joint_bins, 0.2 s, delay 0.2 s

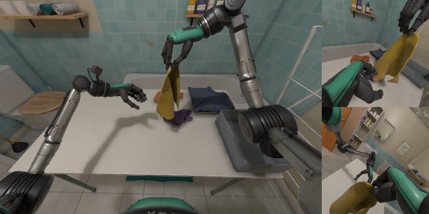R joints 65 14 -19 84 86 -102 -40, 496 -35 399, 0 31 -95, -4 95 31, 0, tips 19 41 124, 21 56 127, 2 50 124, -13 47 122, -28 49 109. L joints 27 29 -11 105 79 -78 21, 473 90 242, -31 -70 -64, -92 40 1, 44, tips 15 -18 124, 21 -76 125, 4 -76 125, -13 -77 121, -28 -78 109. Torso joints 314. Base. Head 0 41. Camera 110 0 573, 71 0 -70, 0 -100 0

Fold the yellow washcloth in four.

128 128 128 128 128 128 128 0 128 128 128 128 128 128 128 128 128 128 128 128 128 128 128 138 123 120 117 131 123 121 116 128 128 128 128 128 128 128 128 128 128 128 128 128 128 128 128 128 128 128 128 128
